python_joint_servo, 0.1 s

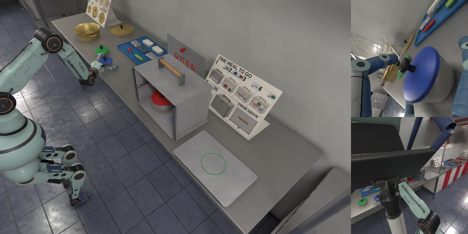R joints -14 47 109 153 76 5, 599 274 64, 77 64 0, 0 0 -100, 130, tips 0 -32 144, 81 47 141, -81 47 140. Torso joints 222. Base. Camera 197 -1131 938, 40 55 -73, 81 -59 1
arm.servo_j([-0.241, 0.818, 1.902, 2.668, 1.325, 0.079])
arm.gripper.move(0.130)
arm.move_thumb(0.000, -0.032, 0.144)
arm.move_index(0.081, 0.047, 0.141)
arm.move_middle(-0.081, 0.047, 0.140)
torso.move(0.222)
base.move(0.000, 0.000, 0.000)

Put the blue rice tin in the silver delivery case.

arm.gripper.move(0.112)
arm.move_thumb(0.000, -0.024, 0.146)
arm.move_index(0.072, 0.042, 0.146)
arm.move_middle(-0.072, 0.041, 0.145)
